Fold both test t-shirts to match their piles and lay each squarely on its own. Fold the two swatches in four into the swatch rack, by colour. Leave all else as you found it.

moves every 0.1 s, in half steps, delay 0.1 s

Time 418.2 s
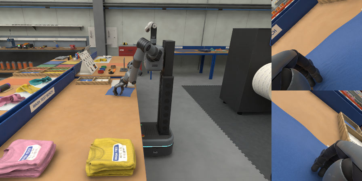C520 R470646681496600501401496512027t517525623i525568624m506569624r486567621e488608768 L462646626496600501599504484013t517465621i525436623m506433624r486434621e517528578

Rt501511498i500494499m500497499 Lt501494498i500505499m500504499r500504500
Rt502521494i499489497m500494498r500497500 Lt499504502i500500501m500502501r500504500
Rt502519494i499489497m500494498r500498500 Lt499508504i500498502r500504500
R498502500t499491502i500505501m500501501r500503500 Lt499508503
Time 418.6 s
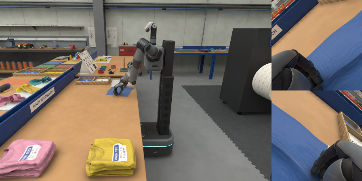C520 R469646681496600501401496512006t518540620i525560622m506564623r486563621e488608768 L462646626496600501599504484003t518459620i525441623m506438623r486438621e517528578

Ri501509503 Lt499512503i501492502m500495502r499494500
Lt499514503i501490502m500493502
Rt500496502i500502501m500501501r500496500 Lt499511503i501493502m500496502r500497500
Rt500505500i500496499m500498500 Lt499509503m500499501
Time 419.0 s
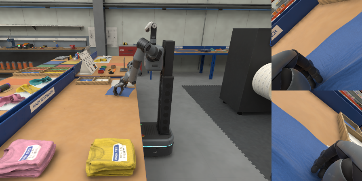C520 R469646681496600501401496512019t517531622i525566625m506566624r486566621e488608768 L462646626496600501599505484017t517468622i525433625m506434625r486434621e518528578

Rt501511498i499493498m500496499r500495500 Lt499509502r500501500
Rt501511497i499493498m500496499 Li500502500
Rt501512496i499493498m500496498r500498500 Lt500501500i500505499m500502499r500505500
Rt501511496i499493498m500496499r500498500 Lt500493498i499508498m500504498r501506500
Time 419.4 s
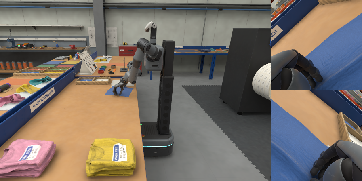C520 R469646681496600501401496512004t518540620i525559623m506563624r486561621e488608768 L462645626496600501599504484018t517469623i525433626m506434625r486435621e518528578

Rt501507498i500496499r500498500 Lt501487496i499509497m500505498
Rt500502500i500498500r500498500 Lt501485495i499508497m500505498
Rt501506498i500495499m500497500r500498500 Lt502481492i499510496m500506498
Rt501506498r500498500 Lt502482492i499510496m500506498
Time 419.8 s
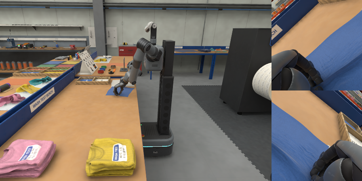C520 R469646681496600501401496512000t518546619i524556623m506559623r486559621e488608768 L462646626496600501599504484000t518458620i525442622m506440623r486441621e518528578

Rt499490504i500504502m500502502r500499500 Lt503482492i499511496r500501500
Rr500499500 Lt503481491i499513496m500504499
Rt500499501i500499500m500500501r500498500 Lt503480490i499514495m500504499r500502500
Rt501510497i500494498m500497499 Lt503481491r500502500
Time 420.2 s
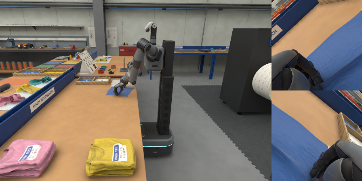C520 R469646681496600501401496512002t517540622i525558624m506559624r487557621e488608768 L462646626496600501599504484000t518456620i525442623m506444622r486442621e518528578

Rt502516494i499490497m500495498r500498500 Lt503480490i499515494r500503500
Rt503523489i499487495m500492497r500498500 Lt503479489i499516494m500505498
Rt504522488i499486494m500493497
Ri499485494r500498500
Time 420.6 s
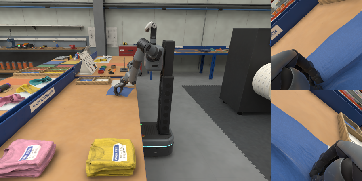C520 R469646681496600501401496512000t516548620i524555623m506555623r487554621e488608768 L462646626496600501599504484000t517455620i525442623m506444622r487445621e518528578

Rt501491504i500501501m500501502r500498500 Lt504478489
Rt501494504i500498501m500498502r500495500 Li499516494m500505498r500501500
Rr500495500
Rt500501501i500496500m500496500 Li499517493m500506498
Rt500503501i499495500m500495500r500498500 Lt504477488
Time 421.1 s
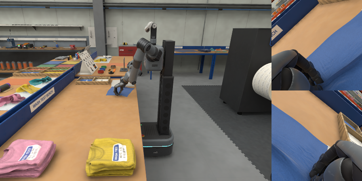C520 R469646681496600501401496512000t517543623i524555625m506554625r487550621e488608768 L462646626496600501599505484000t517455620i524442624m506444622r487446621e518528578

Ri499494499m500495500
Rt501504499m500498499 Lr500501500
Rt502517493i499487495m500494497
Rt504529487i498480492m500491495 L500502500
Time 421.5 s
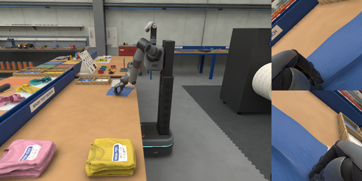C520 R469645681496600501401496512000t516544624i524553626m506551625r487548621e488608768 L462646626496600501599505484000t517455620i524442624m506445623r487446621e518528578

R498496500500500502500t506534482i498477490m500488494 L500494498
R498484500m500489494 L498482498500502500500
R496470500501500506500 L494466497500502504500
R496460498501500508500e483488490 L492456497
